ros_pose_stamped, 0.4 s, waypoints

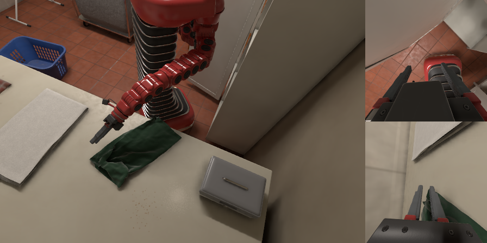R -574 -588 968, -82 -30 -49, 38 36 -85, 18. L 406 169 697, 0 0 -100, 0 -100 0, 80. Camera -451 -1032 1750, 29 45 -84, 92 -38 12
right_pose: {position: {x: -0.5743, y: -0.5879, z: 0.9680}, orientation: {x: -0.416, y: -0.756, z: 0.381, w: 0.332}}
right_gripper: {position: 0.0177}
left_pose: {position: {x: 0.4063, y: 0.1689, z: 0.6972}, orientation: {x: -1.000, y: 0.000, z: 0.000, w: 0.002}}
left_gripper: {position: 0.0800}

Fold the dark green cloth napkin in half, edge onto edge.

right_pose: {position: {x: -0.5629, y: -0.5922, z: 0.9720}, orientation: {x: -0.206, y: -0.843, z: 0.287, w: 0.406}}
left_pose: {position: {x: 0.4064, y: 0.1687, z: 0.6972}, orientation: {x: -1.000, y: 0.000, z: 0.001, w: 0.001}}
